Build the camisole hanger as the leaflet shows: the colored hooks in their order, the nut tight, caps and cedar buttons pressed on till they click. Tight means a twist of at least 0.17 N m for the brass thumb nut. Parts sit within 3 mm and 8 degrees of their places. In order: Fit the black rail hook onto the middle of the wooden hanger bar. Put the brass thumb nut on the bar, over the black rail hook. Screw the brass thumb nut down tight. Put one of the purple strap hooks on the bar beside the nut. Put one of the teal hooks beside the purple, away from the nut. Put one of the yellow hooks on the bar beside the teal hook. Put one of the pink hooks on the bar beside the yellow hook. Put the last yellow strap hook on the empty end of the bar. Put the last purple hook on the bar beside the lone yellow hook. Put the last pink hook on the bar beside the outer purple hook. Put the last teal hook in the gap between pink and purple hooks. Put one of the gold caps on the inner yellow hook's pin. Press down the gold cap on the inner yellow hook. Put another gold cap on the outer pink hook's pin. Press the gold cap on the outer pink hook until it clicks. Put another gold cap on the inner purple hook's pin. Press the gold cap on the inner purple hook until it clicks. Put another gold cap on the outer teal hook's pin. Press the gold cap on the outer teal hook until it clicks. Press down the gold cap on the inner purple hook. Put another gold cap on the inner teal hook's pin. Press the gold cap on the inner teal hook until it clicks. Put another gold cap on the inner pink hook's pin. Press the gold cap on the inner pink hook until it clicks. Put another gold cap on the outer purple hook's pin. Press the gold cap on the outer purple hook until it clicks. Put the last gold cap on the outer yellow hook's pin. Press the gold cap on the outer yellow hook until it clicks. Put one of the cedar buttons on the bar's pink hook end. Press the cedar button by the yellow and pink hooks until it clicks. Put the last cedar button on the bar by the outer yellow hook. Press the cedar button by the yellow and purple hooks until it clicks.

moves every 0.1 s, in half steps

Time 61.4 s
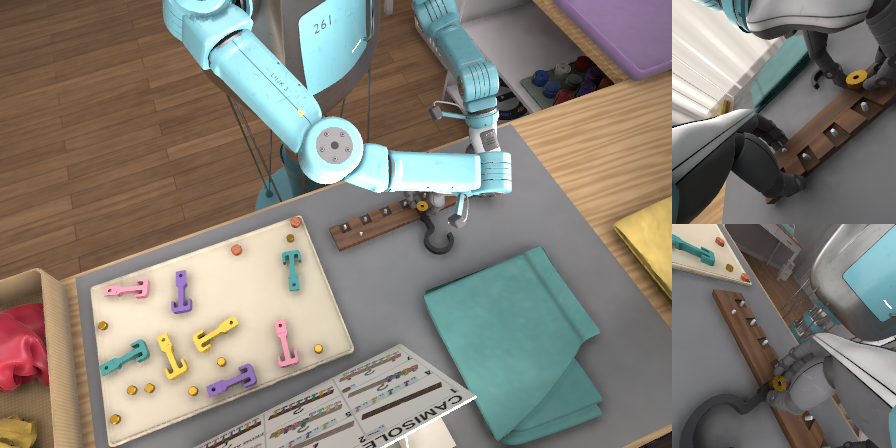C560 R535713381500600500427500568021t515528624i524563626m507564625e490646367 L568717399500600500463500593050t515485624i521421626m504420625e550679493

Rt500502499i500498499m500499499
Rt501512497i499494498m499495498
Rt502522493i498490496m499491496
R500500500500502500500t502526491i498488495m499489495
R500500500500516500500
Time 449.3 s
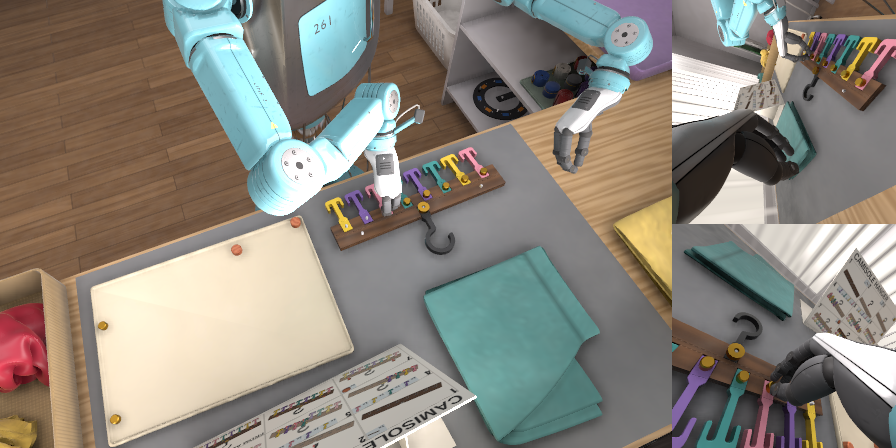C560 R517710382500600500507500400000t515539624i525553626m507554625e474642352 L604684385517586452586510550010t515466624i521441625m504441625e578646475

Rt500504500i499497499
Rt500502499i499497499
R500504500t501509497i498495498m499496498
R500508500t501516494i498492497m499493496
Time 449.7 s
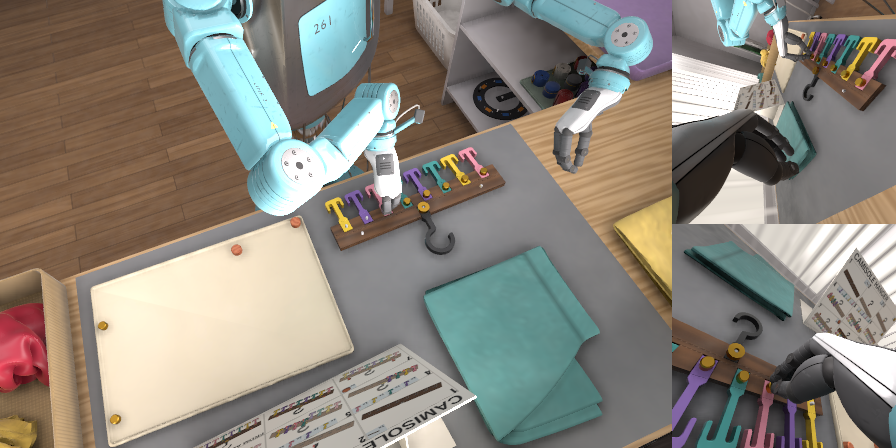C560 R517710382500600500507500400000t515541624i524550625m507551625e474642352 L604684385517586452586510550010t515466624i521441625m504441625e578646475

R500512500t502519492i497491496m499491495
R500512500
R498514499t502514494m499494497
R498518499t501509497i499493498m499497499
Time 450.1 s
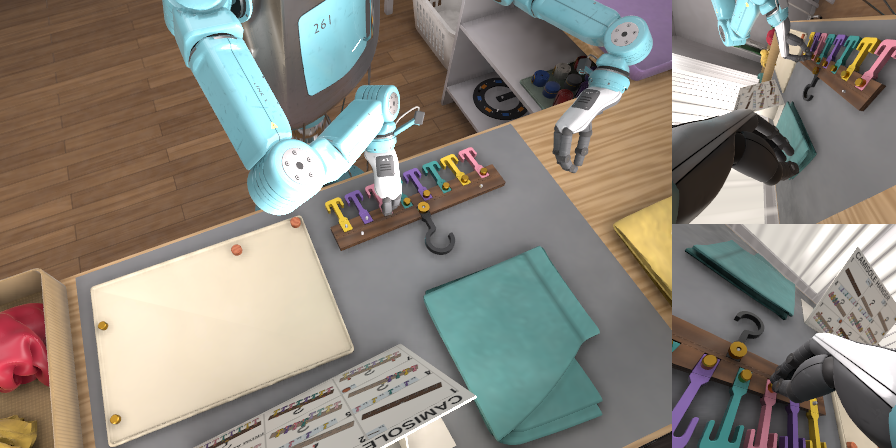C560 R517712382501600500507500400000t515543623i523550625m507549624e473643352 L604684386517586452586510550010t515466624i521441625m504441625e578646475

R498522499t501504499i500495499m499499500
R498526499
hold
hold
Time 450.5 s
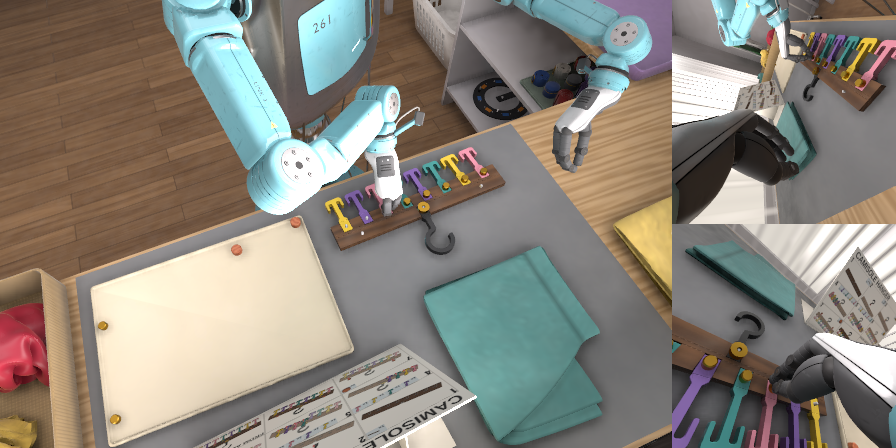C560 R517712382501600500507500400000t514542624i524548625m506549623e473643352 L604684386517586452586510550010t515466624i521441625m504441625e578646475

R496518499e502500501
R496508499
R496500499
R496494499
